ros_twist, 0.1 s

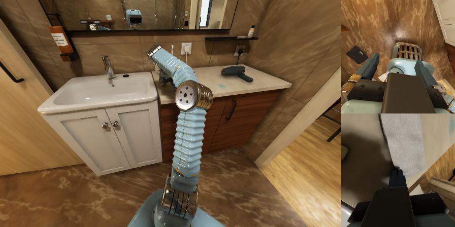R 308 -630 861, -38 -36 -85, -79 -35 50, 2. L 425 202 892, 0 0 -100, 0 -100 0, 94. Camera 17 -74 1169, 41 -66 -63, -85 -52 0

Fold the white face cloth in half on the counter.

right_twist: {linear: {x: 0.002, y: 0.000, z: 0.026}, angular: {x: 0.02, y: 0.14, z: 0.00}}
right_gripper: {position: 0.000}
left_twist: {linear: {x: 0.000, y: 0.000, z: 0.000}, angular: {x: 0.00, y: 0.00, z: 0.00}}
left_gripper: {position: 0.094}
